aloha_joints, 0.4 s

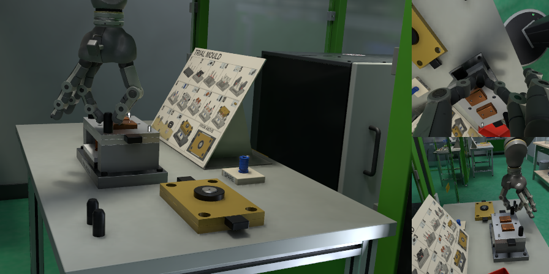R joints 69 32 44 122 -48 46 -149, 442 -231 150, 0 0 -100, -72 69 0, 16, tips 0 -21 176, 30 99 175, 0 18 178, -30 103 173. Torso joints 809. Camera 41 -1190 340, 55 81 -22, 83 -55 5
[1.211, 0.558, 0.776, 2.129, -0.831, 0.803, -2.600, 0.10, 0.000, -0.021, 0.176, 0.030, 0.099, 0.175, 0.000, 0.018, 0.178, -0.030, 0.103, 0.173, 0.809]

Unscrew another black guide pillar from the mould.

[1.080, 0.503, 0.616, 2.128, -0.673, 0.752, -1.934, 0.13, 0.000, -0.023, 0.175, 0.030, 0.104, 0.172, 0.000, 0.020, 0.178, -0.030, 0.106, 0.171, 0.809]
